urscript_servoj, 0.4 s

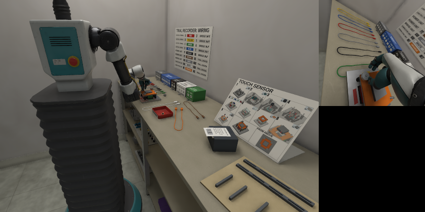R joints 8 15 99 -4 -68 27, 496 -361 77, 8 -4 -100, 91 -41 9, 25, tips 11 30 123, 24 70 126, 7 70 125, -10 40 66, -22 39 60. Torso joints 458. Base. Camera -892 -301 534, 90 -13 -41, -15 -99 -1
servoj([0.1381, 0.2572, 1.7241, -0.0672, -1.1953, 0.4758])
rq_move(188)
set_thumb([0.011, 0.030, 0.123])
set_index([0.024, 0.070, 0.126])
set_middle([0.007, 0.070, 0.125])
set_ring([-0.010, 0.040, 0.066])
set_little([-0.022, 0.039, 0.060])
set_torso([0.458])
set_base([0.000, 0.000, 0.0000])

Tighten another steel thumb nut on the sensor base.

servoj([0.1239, 0.2190, 1.7490, -0.0988, -1.2066, 0.4724])
rq_move(164)
set_thumb([0.016, 0.021, 0.125])
set_little([-0.021, 0.039, 0.060])
set_base([0.000, 0.000, 0.0004])
